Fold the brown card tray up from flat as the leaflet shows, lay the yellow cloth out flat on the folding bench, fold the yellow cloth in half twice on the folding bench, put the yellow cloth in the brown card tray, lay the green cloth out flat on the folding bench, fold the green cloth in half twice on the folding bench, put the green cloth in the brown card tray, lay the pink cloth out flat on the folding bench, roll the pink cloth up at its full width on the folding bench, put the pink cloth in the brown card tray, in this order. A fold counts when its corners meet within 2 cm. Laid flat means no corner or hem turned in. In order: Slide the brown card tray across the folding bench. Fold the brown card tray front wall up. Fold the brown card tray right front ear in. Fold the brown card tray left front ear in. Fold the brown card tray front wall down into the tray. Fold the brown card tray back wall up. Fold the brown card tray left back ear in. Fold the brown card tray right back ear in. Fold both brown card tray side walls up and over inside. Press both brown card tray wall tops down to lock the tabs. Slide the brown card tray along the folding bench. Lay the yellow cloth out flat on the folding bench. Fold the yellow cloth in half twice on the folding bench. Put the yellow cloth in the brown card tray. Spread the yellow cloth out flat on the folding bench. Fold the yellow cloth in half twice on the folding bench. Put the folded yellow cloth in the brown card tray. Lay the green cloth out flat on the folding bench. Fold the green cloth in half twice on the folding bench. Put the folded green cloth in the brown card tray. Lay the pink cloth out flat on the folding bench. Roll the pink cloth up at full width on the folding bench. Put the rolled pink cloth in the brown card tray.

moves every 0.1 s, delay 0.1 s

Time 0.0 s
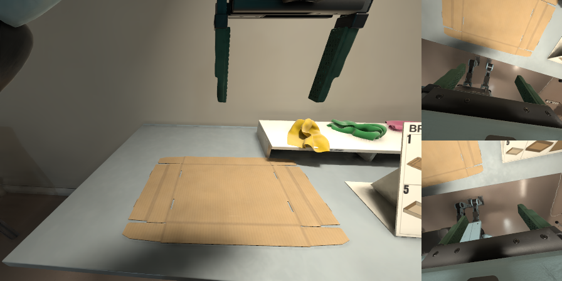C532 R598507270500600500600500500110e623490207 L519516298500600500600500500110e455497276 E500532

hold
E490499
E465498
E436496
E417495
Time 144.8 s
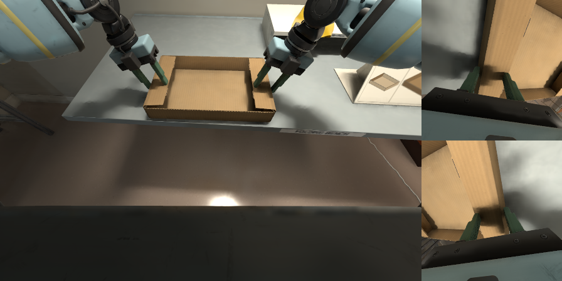C560 R543586347472596502596528496052e608536288 L457586350528596499596472496052e395534290 E500560

R502511500499500490493 L498512501500500510493
R501511500499500490500 L498513500500500511500
R500510500499500491500 L500512500500500509500
R500509500499500494500 L500511500500500505500
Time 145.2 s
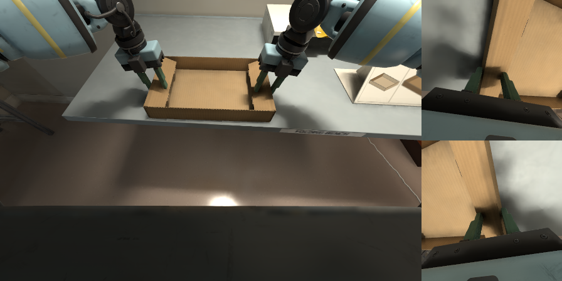C560 R544589347486599501599514495041e604535290 L457588351514599500599486496041e399532292 E500560

hold
hold
hold
R501507501500500497494 L499512500499500505494
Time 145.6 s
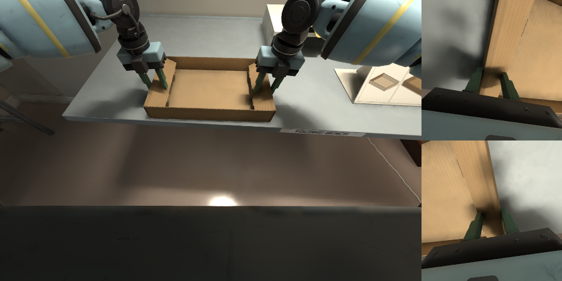C560 R544589347491600501599509495040e602534292 L457589351510599500599490496040e400532293 E500560

R502509501500500494488 L497514500500500507488
R503511501499500495500 L497516500500500506500
R502513500499499497490 L498517500499501504490
R502513500499499498500 L499515500499501503490
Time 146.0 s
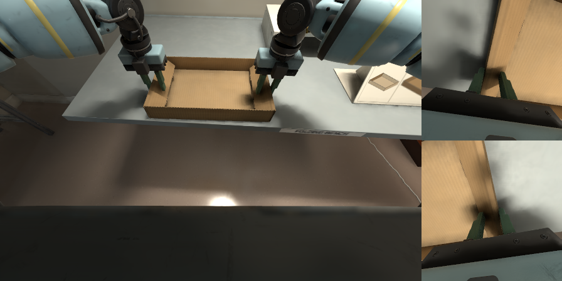C560 R545590347497600501600503495031e601534293 L455590351503600501600497496031e402531294 E500560

R501512500499500498490 L499514500499500502490
R502512500499500499490 L498513500499500501490
R502511500 L498512500e500501500
hold
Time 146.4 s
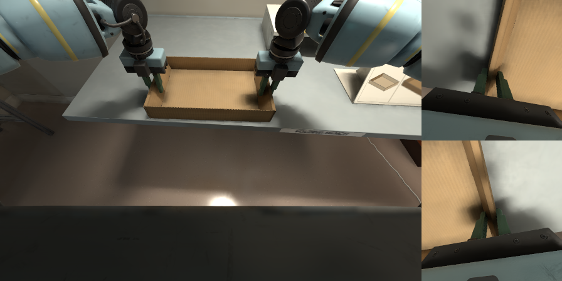C560 R546592347500600501600500496021e600534293 L454592351500600501600500496021e403531294 E500560

R502511500499500499493 L498512500499500500492
hold
hold
R501512500499500499509 L499513500499500501509
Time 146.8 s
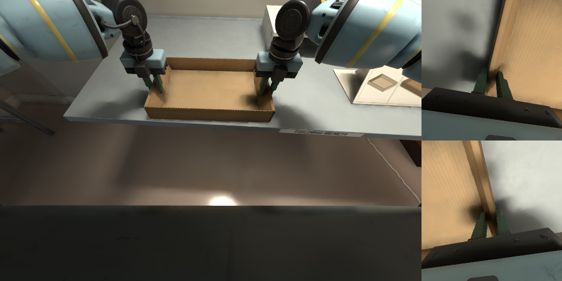C560 R546592347499600501600501496020e601535293 L454592351501600501600499496020e402532294 E500560

R499513500499500499514 L501514500499500501515
R498513500499500499503 L502514500499500501503
R498507501 L502507501
R499505500 L500505500
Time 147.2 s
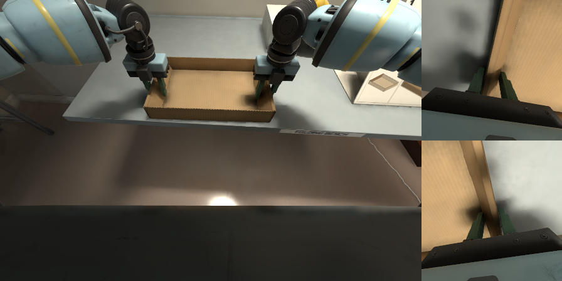C560 R545595346500600500600500496028e600536292 L455595350500600500600500496028e403533294 E500560

R499506500
L501505500
R499506500500500500500
hold
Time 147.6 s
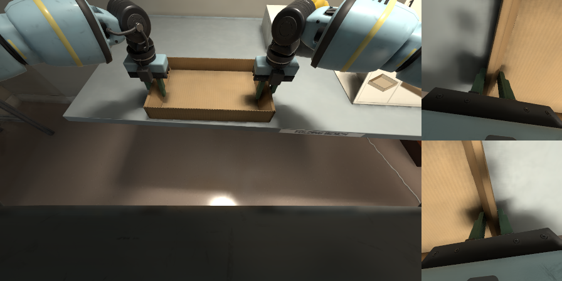C560 R545595347500600500600500496027e600536293 L455596351500600500600500496027e403533294 E500560

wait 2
R501505500500500500490 L499504500500500500490
R504504500500500500490 L497504500500500500490
R505504500499500500490 L495504500499500500490
R507505500499500499490 L494505501499500501490
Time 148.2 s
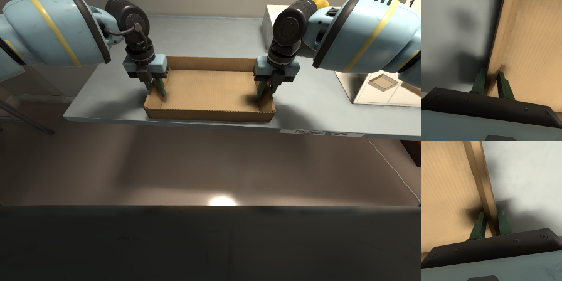C560 R546595347499600501600502496024e601536292 L454596351502600500600498496024e402533294 E500560

R506505500499500498490 L494505501499500502490
R506505500499500497490 L494505501500500503490
R506505500499500497490
hold
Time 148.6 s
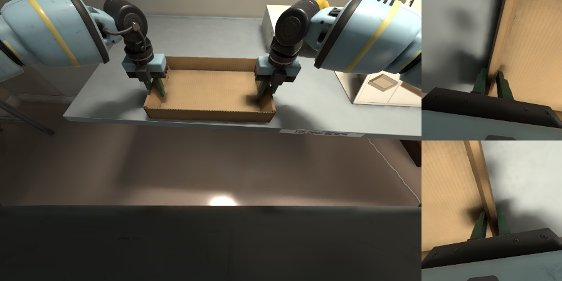C560 R546595347497600501600503496022e601536292 L454596351503600500600497496022e402533293 E500560

hold
hold
hold
hold
R505503500499500498500 L495503501500500502500
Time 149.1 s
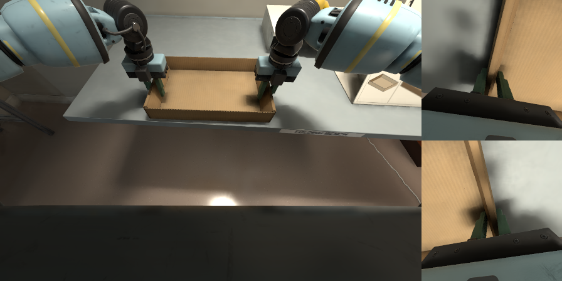C560 R546595347497600501600503496021e602536292 L454596351503600500600497496022e402533293 E500560

R506501500499500499500 L495501500499500501500
R505500500499500500500 L495500500499500499500
R505500500500500502490 L495500501500500498490
R505500500500500503500 L494500501500500497500
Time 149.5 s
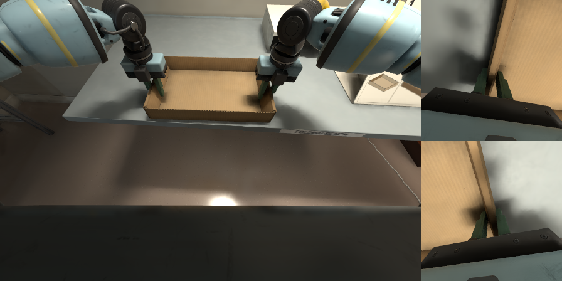C560 R546595347496600501600504496019e602536291 L454595350504600500600496496020e401534293 E500560

R504499500500500503491 L495500501500500497491
R504499500500501501492 L496500501500500499492
R503500500500501500493 L496500500500500501492
R503500501500500499493 L497500500500500501493
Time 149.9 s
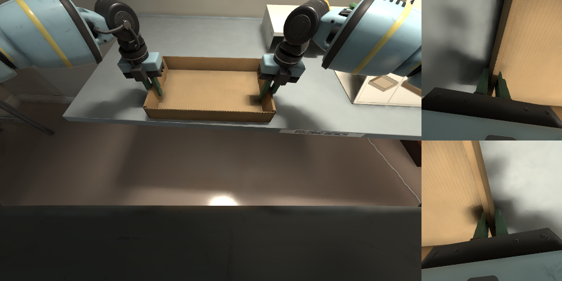C560 R547595346491600501599509496014e605537290 L453595351510600500599490495015e399535292 E500560

R503500501500500499493 L497500501500500501493
hold
hold
hold
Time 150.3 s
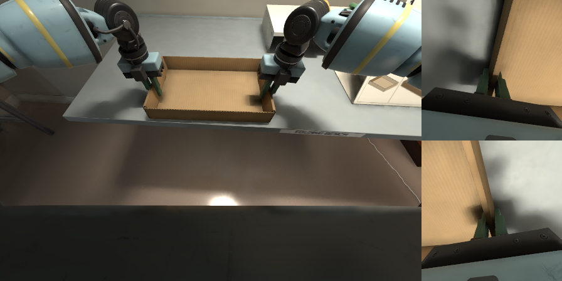C560 R547595347490600501599510496013e605538290 L453595351510600500599490495014e399535292 E500560

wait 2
R504500500 L497500500
L496499500
R505500500 L495499500
Re501495500 L494499500
R505499501
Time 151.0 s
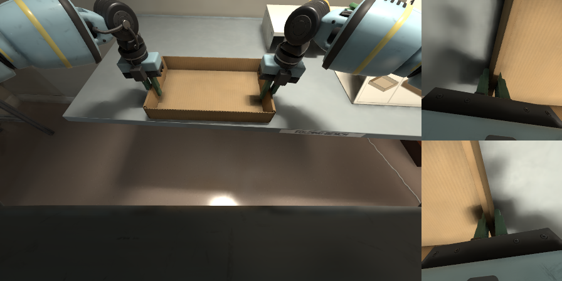C560 R547595346490599501599510496013e605538290 L453595350510600500599490495013e398535291 E500560

hold
hold
hold
L495500501
hold
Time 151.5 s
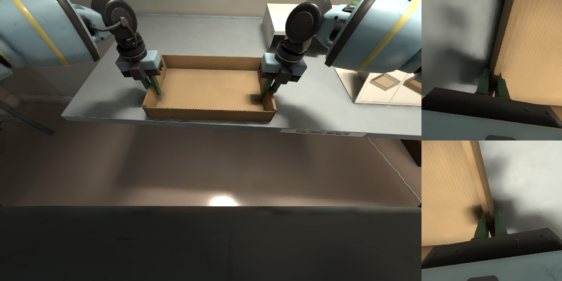C560 R547594346490599501599510496013e605535290 L453594350510600500599490495013e398534291 E500560

hold
R506501501500500497500 L495500501500500503500
R505501500500500495500 L495501500500500505500
R505500501500501494500 L496501501500500505500
R505500501500501494500 L496500501500500505500
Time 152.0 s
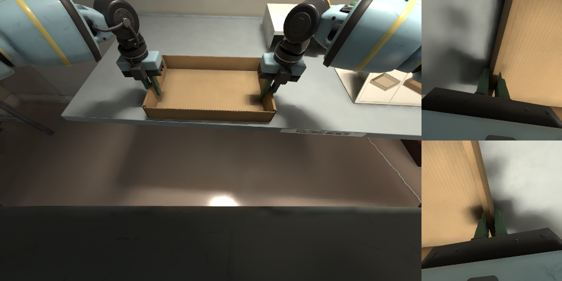C560 R547594346493600500600507496013e604535290 L453594350507600500600493495013e399534291 E500560

R504500501500500494500 L496500501500500506500e506493502
R504500501500500495500 L496500501501500506500
hold
R503501500 L497501500
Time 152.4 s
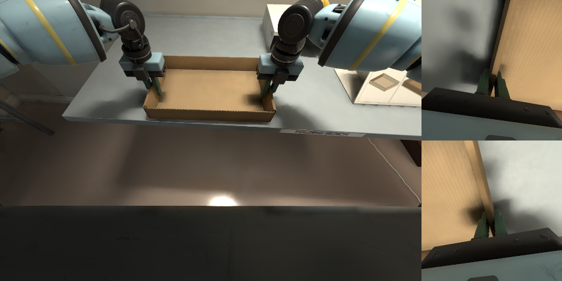C560 R547594347497600500600503496012e602534291 L453595350502600500600498495013e401532293 E500560

hold
hold
hold
R504501500500501499500 L496501501500500501500
R505500500500501500500 L495501501500500499500
